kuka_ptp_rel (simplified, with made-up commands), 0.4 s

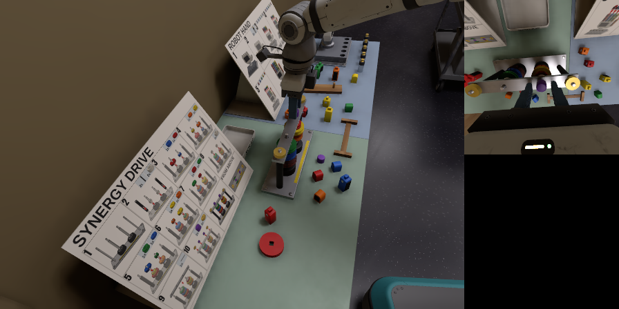R joints 37 41 76 0 63 -21, 566 -385 164, 0 0 -100, -29 -96 0, 38. Torso joints 471. Camera 621 206 638, 15 -66 -73, -99 -9 -12

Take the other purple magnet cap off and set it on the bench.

PTP_REL {A1 0.04, A2 0.37, A3 0.23, A4 0.00, A5 -0.52, A6 -0.05}
